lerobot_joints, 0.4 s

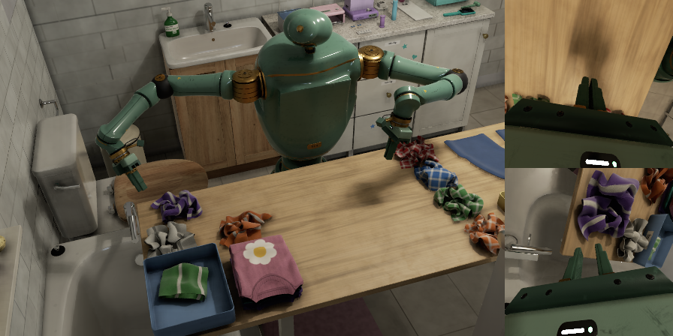R joints 100 117 -102 72 157 -90 -153, 250 -684 81, 46 34 -82, 67 47 57, 24. L joints 92 53 -73 125 122 -102 11, 445 164 138, 9 -26 -96, -100 0 -9, 4. Torso joints 236. Base. Camera 1736 -585 1243, -77 16 -62, 26 96 -7
{"right_j1.pos": 100.4, "right_j2.pos": 117.2, "right_j3.pos": -101.7, "right_j4.pos": 72.1, "right_j5.pos": 157.1, "right_j6.pos": -89.8, "right_j7.pos": -153.2, "right_grip.pos": 22, "left_j1.pos": 92.3, "left_j2.pos": 53.3, "left_j3.pos": -73.1, "left_j4.pos": 124.5, "left_j5.pos": 122.0, "left_j6.pos": -102.2, "left_j7.pos": 11.4, "left_grip.pos": 3, "t1.pos": 236.4, "forward.pos": 0.0, "left.pos": 0.0, "turn_left.pos": 0.0}

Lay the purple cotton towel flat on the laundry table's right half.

{"right_j1.pos": 119.6, "right_j2.pos": 112.5, "right_j3.pos": -117.7, "right_j4.pos": 60.7, "right_j5.pos": 163.2, "right_j6.pos": -102.5, "right_j7.pos": -162.3, "right_grip.pos": 22, "left_j1.pos": 91.7, "left_j2.pos": 53.2, "left_j3.pos": -72.9, "left_j4.pos": 124.5, "left_j5.pos": 121.8, "left_j6.pos": -102.3, "left_j7.pos": 11.4, "left_grip.pos": 6, "t1.pos": 238.2, "forward.pos": 0.0, "left.pos": 0.0, "turn_left.pos": 0.0}
